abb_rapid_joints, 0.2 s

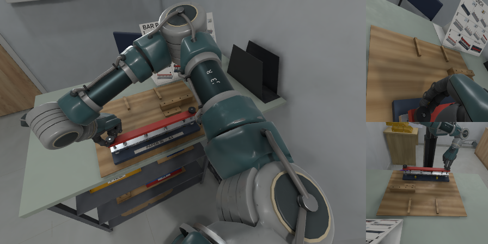R joints 106 33 -113 117 72 -100 140, 488 -124 909, 0 0 -100, 52 -86 -1, 22, tips 14 29 124, 24 66 125, 6 65 125, -10 42 56, -22 42 51. Torso joints 630. Base. Camera 106 -60 1348, 43 -49 -76, -75 -67 0
MoveAbsJ [106.5,33.3,-113.5,116.7,72.5,-99.8,140.4], vmax, fine, tool0;
g_MoveTo 22.0;
Set_thumb [13.7,28.5,124.0];
Set_index [23.9,66.3,125.1];
Set_middle [6.1,64.8,125.3];
Set_ring [-9.8,42.5,55.9];
Set_little [-21.8,41.6,50.5];
Set_torso [630.1];
Set_base [0.0,0.0,0.0];

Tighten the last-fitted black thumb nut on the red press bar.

MoveAbsJ [106.8,34.1,-113.9,118.1,70.3,-98.5,137.6], vmax, fine, tool0;
g_MoveTo 23.7;
Set_thumb [14.6,27.0,124.1];
Set_index [23.7,66.8,124.9];
Set_middle [6.1,65.2,124.9];
Set_ring [-9.9,42.7,55.8];
Set_little [-21.4,41.6,50.4];
